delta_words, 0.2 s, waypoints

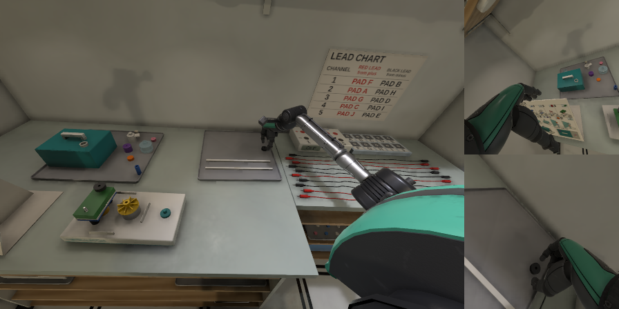R 179 444 629, -1 100 0, -27 0 96, 24, tips 15 20 124, 15 74 125, 6 43 74, -10 41 65, -21 39 59. L -518 57 228, 0 100 0, 51 0 -86, 96, tips 15 12 123, 21 -106 124, 4 -106 125, -13 -107 122, -28 -104 102. Base. Head -31 33. Camera 1308, 4 63 77, 100 -6 0

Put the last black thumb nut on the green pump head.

R down 8 away 5 tipaway 0 close 1t501500500i500500500m500500499r500500500l500500500 L right 0 tipaway 0 B500500500
